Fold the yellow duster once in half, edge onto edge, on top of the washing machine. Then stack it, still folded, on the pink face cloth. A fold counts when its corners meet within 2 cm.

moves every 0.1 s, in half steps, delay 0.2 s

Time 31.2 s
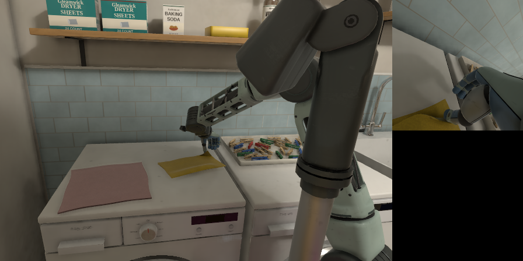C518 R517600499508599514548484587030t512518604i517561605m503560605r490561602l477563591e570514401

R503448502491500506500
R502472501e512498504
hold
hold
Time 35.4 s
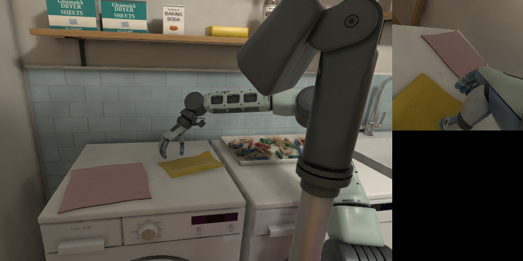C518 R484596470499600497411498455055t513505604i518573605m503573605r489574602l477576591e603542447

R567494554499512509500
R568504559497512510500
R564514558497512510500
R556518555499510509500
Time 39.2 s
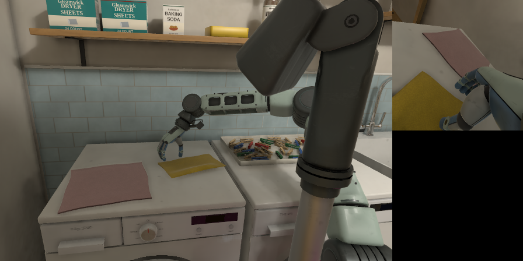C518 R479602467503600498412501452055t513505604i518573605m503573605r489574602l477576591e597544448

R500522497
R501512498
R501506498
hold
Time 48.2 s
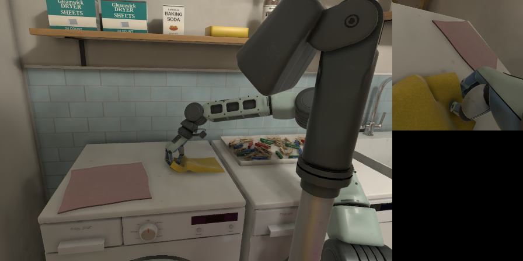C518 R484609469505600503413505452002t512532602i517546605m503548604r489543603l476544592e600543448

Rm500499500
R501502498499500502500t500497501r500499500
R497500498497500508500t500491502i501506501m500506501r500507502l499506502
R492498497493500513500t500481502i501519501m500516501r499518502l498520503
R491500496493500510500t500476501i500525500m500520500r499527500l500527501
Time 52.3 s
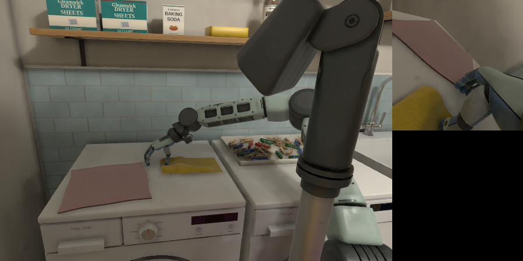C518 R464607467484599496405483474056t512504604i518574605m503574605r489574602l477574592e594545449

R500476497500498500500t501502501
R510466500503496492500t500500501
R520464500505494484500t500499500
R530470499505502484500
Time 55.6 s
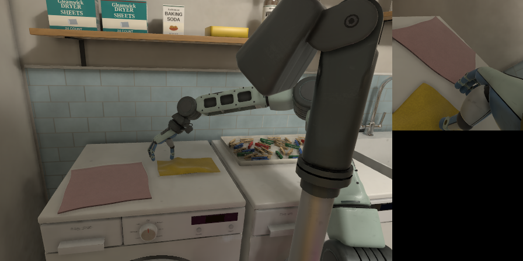C518 R471599464500600499402500479056t513505604i518574605m503574605r489574602l477574592e593533438

R500510503498500499500
R501520508497502498500
R503526510494502498500
R503526507494502498500
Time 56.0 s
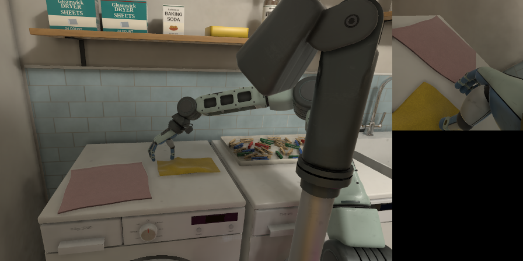C518 R471601465501600499402500479056t513505604i518574605m503574605r489574602l477574592e593534439

R502524504
R502520501
R500514500
R498508499t499500500
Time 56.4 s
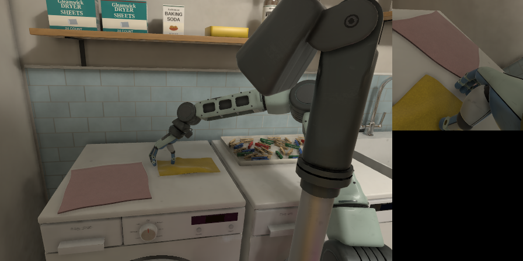C518 R472607467502600496402501480056t513505604i518574605m503574605r489574602l477574592e592537442

R500504497t499501500
hold
hold
R503502500500500500500t499506500i500495500m500496500r500496500l500498500
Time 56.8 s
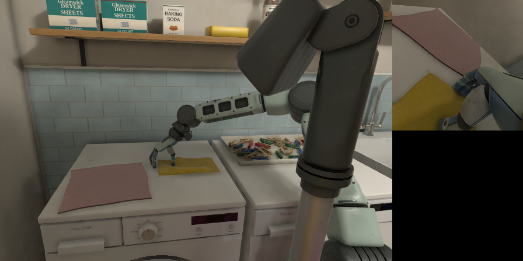C518 R472608467502600496402501480057t513504604i518574605m503574605r489574602l477574592e592537442

R506502499t500513500i500487500m500488500r500488500l500490500
R507502500500500500500t500513500i500487500m500488500r500488500
R507502500t500513500i500488500m500488500r500488500
R506502499t500511500i500489500m500488500r500489500l500494499
R506504499t500511500i500495500m500495500r500495500l500491499
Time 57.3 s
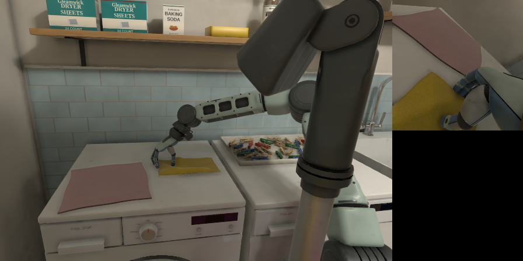C518 R473608467503600496402502480039t513511604i518562605m503563605r489563602l477564592e592537442

R506504499500500500500t500511500i500495500m500495500r500495500l500496500
R506504499t500504499r500493500l500493500
R506504499t501513497i499491498m500495499r500492500l500492500
R506504499t502522494i499486496m501492498r500492500l500491500
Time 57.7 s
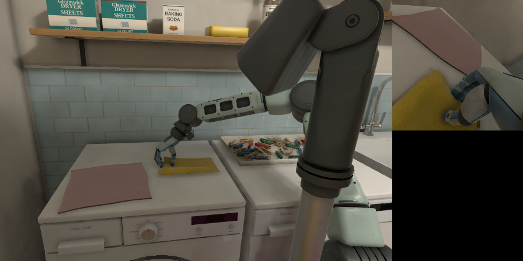C518 R474608467504600496402503480023t513518605i518554606m503554605r489553602l477557592e593536441

R506504499500500500500t502523492i499486495m501493497
R507502500t501518494i500488496m500494498r500496500l500496500
R507502500t501511496m500496499r500497500l500496500
R507500500501500498500t501506499i500492498
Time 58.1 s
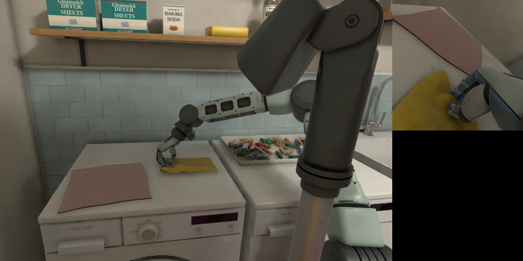C518 R475608468504600496402503480001t514533601i517547604m504547603r489546602l477548592e594536441

R507500500t500504499i499493498m500498500r501497500l501497500
R506502499t499501500i499494499m500498501r501497500l501497500
R506502499t499499501i499495499r500496499
Rt499498501m500499501r500497499l500498500
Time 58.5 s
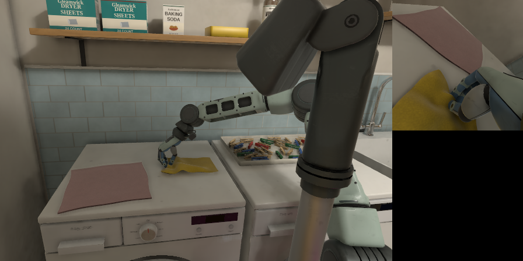C518 R476608468504600496402504480001t514532602i518546605m504545603r489543603l477544592e594536441

Ri500497500r500497499l500498500
Rt500499501
Rt500501500m500499500
R501500498t500509498i500494498m500497499r500498500l500499500
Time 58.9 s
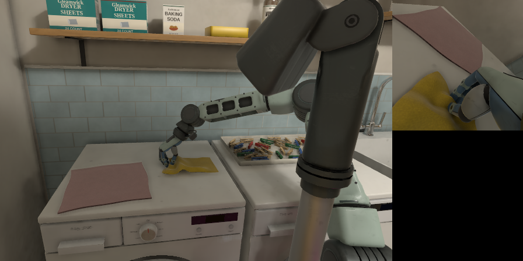C518 R477608468504600496402504480002t513529603i517544605m504544605r489540602l477542592e595536441

R501496498t501513496i499492497m500496499
R501488496504498505500t500510497i499496498m500500499r500502500l499502500
R499476494507498515500t500502500i500503500m500506501r500508500l499508500
R497464493501498526500t499498501i501508500m500509501r500514501l499514501
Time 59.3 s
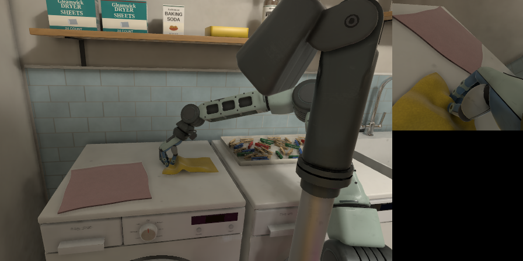C518 R477608468504600497402503480000t513530604i517543605m504542604r489539602l477541592e595536441

R496454492495498534500i501508500m500508501r500510500l500510500
R491446489491496536500t499497501i500506500
R485436484491496536500t500499500i500502500m500501500r500500499l501501499
R476430478491498536500
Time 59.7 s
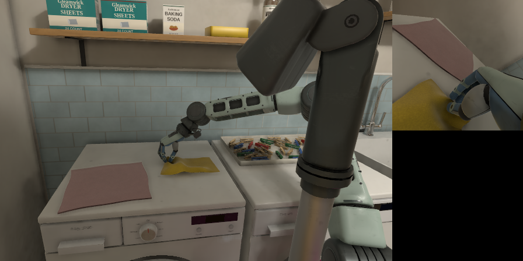C518 R475600467484599496404484478009t513529604i518550605m504551605r489551603l476552592e606539444

R468432469491498536500t500501500m500501500l501499500
R461434462491496536500i500499500m500499500
R454438457490496535500t500501500i500498500m500498500r500499500
R446448451493498527500t501506498i500498499
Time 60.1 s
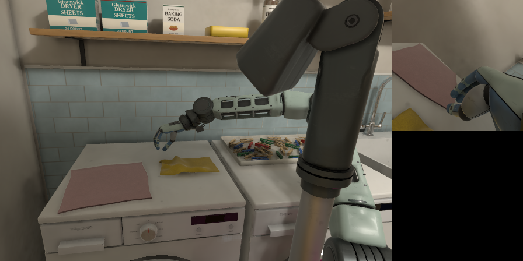C518 R468585461458590490412457478010t513528604i518551605m503551605r489551602l477552592e612547451

R445460450494498518500t500501500i500499500
R465476467499498509500
hold
R500498497
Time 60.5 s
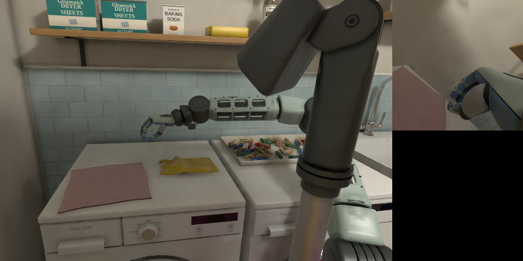C518 R457574451444581484422442479005t513531604i518549605m504549605r489550602l477552592e607551454

hold
hold
hold
R510504507503502490500t500496500i500503500m500504500r500503500l500503500
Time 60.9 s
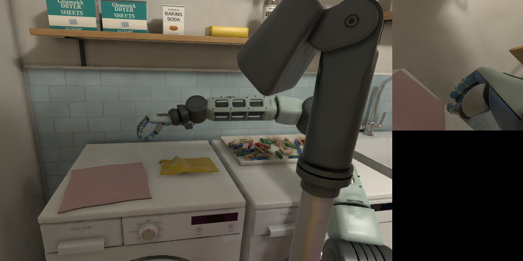C518 R457574451443581485422441478007t513530605i518549605m504549605r489550602l477552592e607551454

R520510517504504478500t500495500i500504500r500504500l500504500
R527516524505504472500t500492500i500508500m500508500r500508500l500507500
R533524529507504470500t500496500i500504500m500503500r500503500l500503500
R537536534507506466500t500490500i500510500m500510500r500510500l500509500
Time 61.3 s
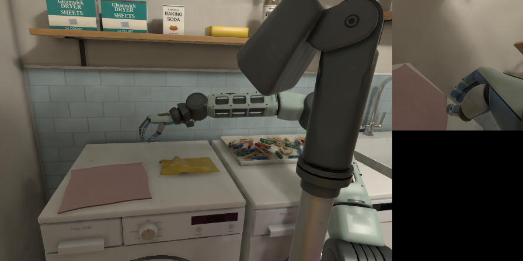C518 R460577455454588488414453479015t512525605i518554605m504554605r489554602l477556592e606544448

R539546535510506463500t500496500i500503500m500503500r500503500l500504500e481460464
R535550530510506463500t500489500i500510500m500510500r500510500l500511500
R528552525509506464500t500497500i500502500m500502500r500502500l500503500
R520548517508504469500t500490500i500510500m500510500r500510500l500509499
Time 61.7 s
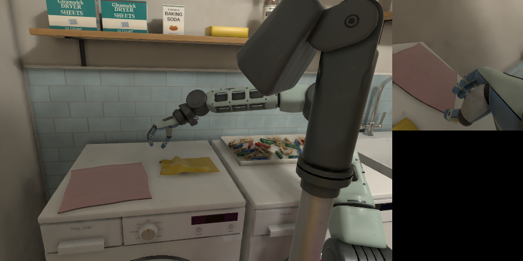C518 R470589463482598495404482481034t512516605i518563605m503563605r489563602l477566592e602535440

R513542512507504470500t500498500i500502500m500502500r500502500l500502500
R510530507504504481500t500491500i500509500m500509500r500509500l500509499
R506520505503502492500
R503512502
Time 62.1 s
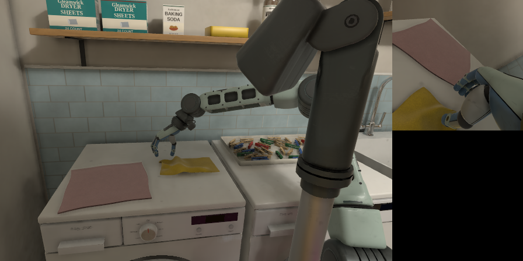C518 R473597466499600499401499483045t512511605i518568605m503568605r489569602l477571592e595531436

Rl500501500
hold
hold
R498506506498500499500t500503500i500497500m500498500r500497500l500497500
R497516515497502498500t501509500i500495500r500494500l500494500
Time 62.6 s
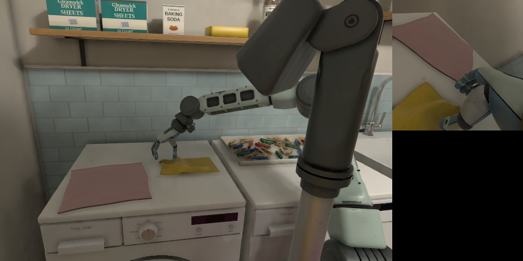C518 R474599466500600500401500483056t512505605i518574605m503573605r489574602l477576591e595531436

R496524519495502496500t500502500i500497500m500497500r500497500l500497500
R497528515495502496500t500502500i500498500m500499500r500497500l500497500
R497528510497502498500t501514498i500492499m500495499l500499500
R499524504t500502500i500498500m500497500
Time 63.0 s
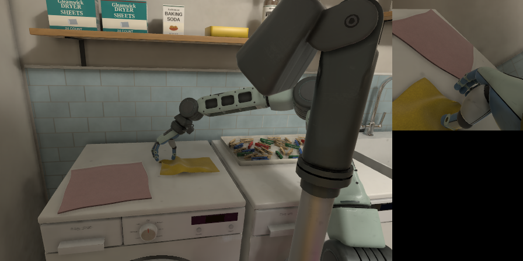C518 R473604470502600497401502485048t513509605i518570605m503571605r489570602l477571592e592535440

R500516500t501512499i500493500m500495500
R498510499t499494500i500503500m500500501
Ri500502500
R501500498t499492500m500501500
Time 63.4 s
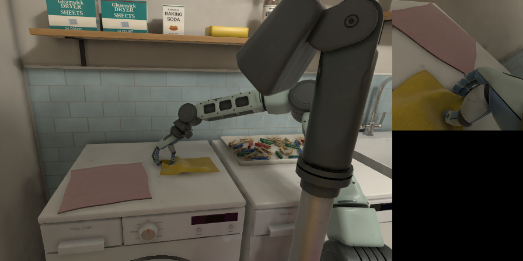C518 R473608471503600496401502485034t513518604i518564605m503567605r489569602l477570592e591537441

Rt500494500m500502500
hold
Rt500497500
hold
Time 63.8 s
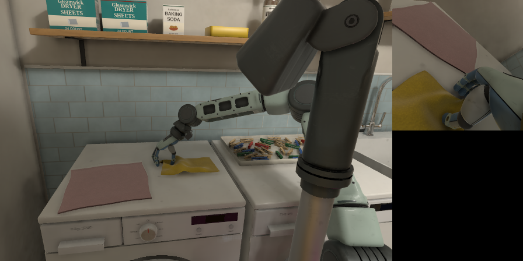C518 R473608471503600496401502485044t513511604i518567605m504567605r489569602l477570592e592537441

Rt500505500i500495500m500496500r500495500l500495500
R503500500500506500500
R504500501500510500500t500506500i500495500r500495500l500495500
R506500502501512498500t500505500i500495500m500496500r500495500l500495500
R506500502500510497500t500504500i500495500m500496500r500495500l500495500
